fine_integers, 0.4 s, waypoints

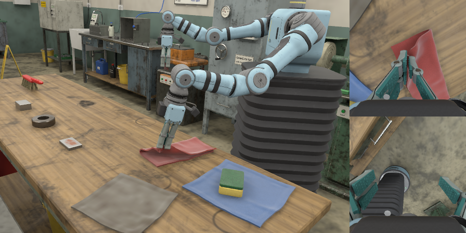R 553 -211 208, 0 0 -100, 0 -100 0, 120. L 511 426 68, 21 -4 -98, 26 -96 9, 3. Camera 462 1321 484, 2 -94 -34, -100 -4 5
55282,-21106,20807,31410,2,-8,11995,51140,42566,6786,30332,4230,3082,261

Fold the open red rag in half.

55265,-21188,20795,31409,-6,-19,12000,51153,42730,6641,30370,4293,3233,119
